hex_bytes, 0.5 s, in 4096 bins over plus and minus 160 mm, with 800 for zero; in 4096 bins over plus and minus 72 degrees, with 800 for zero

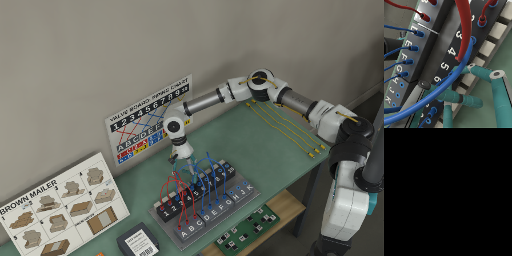R -25 1476 1033, 22 92 -32, -51 39 76, 46, tips 0 53 154, 16 9 199, -15 9 199. Base. Camera 1565, -1 74 67, 100 2 0

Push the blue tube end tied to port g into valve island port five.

800800800800800800CD18008008007997CC8018677CB801800800800
